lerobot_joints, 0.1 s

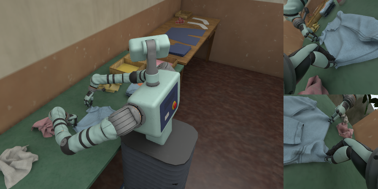R joints 58 28 -43 59 104 -75 -34, 578 -90 29, -1 0 -100, 21 98 0, 0, tips 12 30 105, 18 42 105, 3 43 107. L joints 52 35 -43 72 107 -79 -35, 533 118 26, 0 0 -100, -8 100 0, 0, tips 12 -31 106, 18 -43 106, 6 -43 105. Torso joints 251. Base. Camera -301 764 1016, 37 -71 -60, -88 -48 2
{"right_j1.pos": 57.9, "right_j2.pos": 28.0, "right_j3.pos": -42.9, "right_j4.pos": 58.9, "right_j5.pos": 103.5, "right_j6.pos": -74.6, "right_j7.pos": -33.7, "right_grip.pos": 0, "right_thumb_x.pos": 12.3, "right_thumb_y.pos": 30.0, "right_thumb_z.pos": 105.4, "right_index_x.pos": 17.8, "right_index_y.pos": 42.1, "right_index_z.pos": 105.5, "right_middle_x.pos": 3.2, "right_middle_y.pos": 42.5, "right_middle_z.pos": 106.7, "left_j1.pos": 51.6, "left_j2.pos": 35.2, "left_j3.pos": -43.0, "left_j4.pos": 71.9, "left_j5.pos": 107.4, "left_j6.pos": -78.6, "left_j7.pos": -35.3, "left_grip.pos": 0, "left_thumb_x.pos": 12.3, "left_thumb_y.pos": -31.2, "left_thumb_z.pos": 105.5, "left_index_x.pos": 18.2, "left_index_y.pos": -42.8, "left_index_z.pos": 105.7, "left_middle_x.pos": 6.4, "left_middle_y.pos": -43.1, "left_middle_z.pos": 105.3, "t1.pos": 250.6, "forward.pos": 0.0, "left.pos": 0.0, "turn_left.pos": 0.0}

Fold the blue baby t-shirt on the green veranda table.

{"right_j1.pos": 59.5, "right_j2.pos": 26.4, "right_j3.pos": -42.5, "right_j4.pos": 54.7, "right_j5.pos": 103.7, "right_j6.pos": -74.6, "right_j7.pos": -35.7, "right_grip.pos": 0, "right_thumb_x.pos": 16.2, "right_thumb_y.pos": 63.0, "right_thumb_z.pos": 88.9, "right_index_x.pos": 15.1, "right_index_y.pos": 20.9, "right_index_z.pos": 94.7, "right_middle_x.pos": 4.3, "right_middle_y.pos": 29.7, "right_middle_z.pos": 99.3, "left_j1.pos": 52.0, "left_j2.pos": 35.0, "left_j3.pos": -42.9, "left_j4.pos": 71.3, "left_j5.pos": 107.6, "left_j6.pos": -78.8, "left_j7.pos": -35.5, "left_grip.pos": 0, "left_thumb_x.pos": 16.6, "left_thumb_y.pos": -64.8, "left_thumb_z.pos": 88.7, "left_index_x.pos": 15.5, "left_index_y.pos": -22.0, "left_index_z.pos": 94.8, "left_middle_x.pos": 4.2, "left_middle_y.pos": -33.0, "left_middle_z.pos": 100.1, "t1.pos": 250.7, "forward.pos": 0.3, "left.pos": 0.0, "turn_left.pos": 0.0}
